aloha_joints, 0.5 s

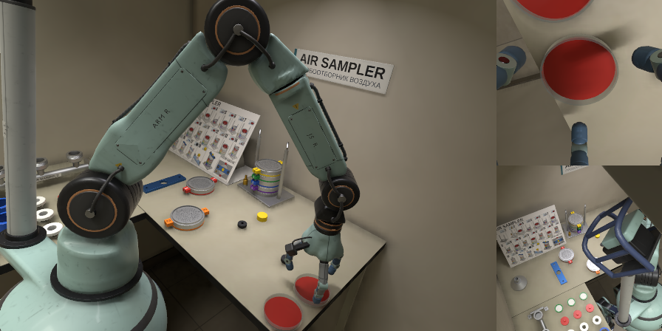R joints 51 24 115 15 36 -95, 255 -343 54, 1 1 -100, 85 53 1, 101, tips 0 -59 147, 50 29 147, -50 29 147. Torso joints 202. Base. Camera -297 -462 586, 77 47 -43, 56 -82 10
[0.891, 0.419, 2.003, 0.261, 0.625, -1.658, 0.71, 0.000, -0.059, 0.147, 0.050, 0.029, 0.147, -0.050, 0.029, 0.147, 0.202, 0.000, 0.000, 0.000]

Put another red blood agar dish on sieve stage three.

[0.880, 0.441, 1.996, 0.255, 0.601, -1.645, 0.71, 0.000, -0.059, 0.147, 0.051, 0.030, 0.146, -0.051, 0.029, 0.147, 0.202, 0.000, 0.000, 0.000]
